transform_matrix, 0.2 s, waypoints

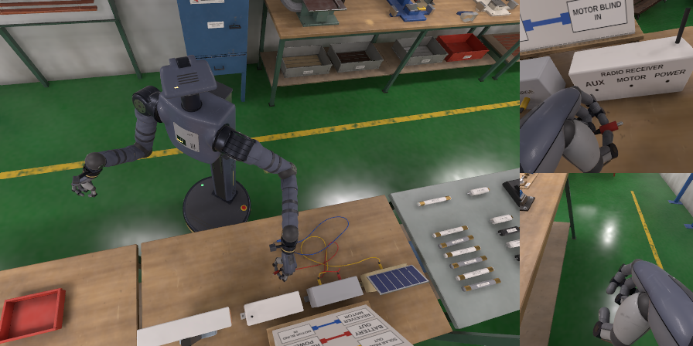R 502 -308 174, 35 26 -90, 34 -93 -14, 11, tips 17 29 106, 18 66 108, 6 44 74, -10 40 66, -22 39 60. L 346 600 56, 36 -26 -90, -54 -84 2, 2, tips 18 -34 106, 19 -57 108, 7 -45 64, -10 -42 57, -22 -41 52. Base. Camera 586 526 1310, -46 -17 -87, -48 87 8
right matrix: 0.872 0.337 0.355 0.502 0.252 -0.931 0.264 -0.308 0.419 -0.141 -0.897 0.174; gripper: 0.011; thumb: 0.017 0.029 0.106; index: 0.018 0.066 0.108; middle: 0.006 0.044 0.074; ring: -0.010 0.040 0.066; little: -0.022 0.039 0.060
left matrix: 0.760 -0.539 0.362 0.346 -0.475 -0.842 -0.255 0.600 0.443 0.022 -0.896 0.056; gripper: 0.002; thumb: 0.018 -0.034 0.106; index: 0.019 -0.057 0.108; middle: 0.007 -0.045 0.064; ring: -0.010 -0.042 0.057; little: -0.022 -0.041 0.052
base: 0.000 0.000 0.000

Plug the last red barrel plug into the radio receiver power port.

right matrix: 0.875 0.329 0.355 0.503 0.245 -0.934 0.261 -0.308 0.418 -0.141 -0.897 0.173; thumb: 0.017 0.028 0.106; middle: 0.006 0.043 0.074; little: -0.021 0.039 0.059
left matrix: 0.853 -0.260 0.453 0.364 -0.190 -0.962 -0.194 0.575 0.487 0.079 -0.870 0.054; gripper: 0.000; thumb: 0.018 -0.036 0.105; index: 0.019 -0.052 0.105; middle: 0.007 -0.045 0.063; little: -0.022 -0.041 0.051
base: 0.000 0.000 0.001
